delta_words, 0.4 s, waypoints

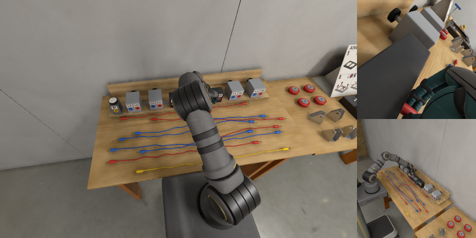R 173 647 566, 0 100 4, 99 0 12, 8, tips 11 27 105, 19 47 105, 7 49 105. Base. Head -9 55. Camera 1553, 0 82 58, 100 0 0

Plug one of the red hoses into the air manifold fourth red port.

R down 2 near 21 tipaway 3 cw 6 tipleft 2 open 4t500499500i501501500m500502500 B501500500 E500500
